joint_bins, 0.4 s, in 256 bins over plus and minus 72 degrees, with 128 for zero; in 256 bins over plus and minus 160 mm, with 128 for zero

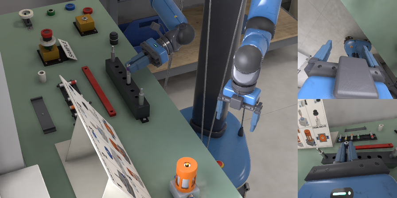R joints -50 -12 99 -75 -78 -90, 448 -106 973, 85 -46 -27, -48 -88 -1, 11. L joints 11 17 97 0 -114 -11, 520 299 981, 0 0 -100, 0 -100 0, 94. Torso joints 782. Base. Camera 1588 572 1980, -67 -35 -65, -49 87 2

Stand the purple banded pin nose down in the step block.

128 129 124 127 129 131 1 128 128 128 128 128 128 255 128 128 128 128
